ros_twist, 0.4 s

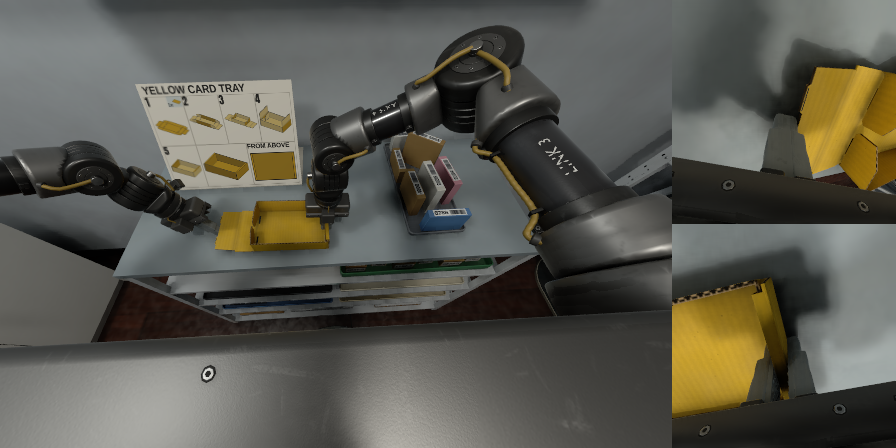R 467 7 18, 0 7 -100, 2 -100 -7, 9. L 460 319 23, 1 -42 -91, 2 -91 42, 0. Base. Head -3 58. Camera 119 -3 580, 53 -3 -85, -5 -100 0

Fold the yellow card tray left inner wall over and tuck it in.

right_twist: {linear: {x: 0.000, y: 0.003, z: -0.003}, angular: {x: -0.14, y: 0.00, z: 0.00}}
right_gripper: {position: 0.000}
left_twist: {linear: {x: 0.000, y: -0.003, z: 0.000}, angular: {x: 0.00, y: 0.00, z: 0.00}}
left_gripper: {position: 0.000}
cmd_vel: {linear: {x: 0.000, y: 0.000}, angular: {z: 0.000}}
head: {pan: 0.00, tilt: 0.00}
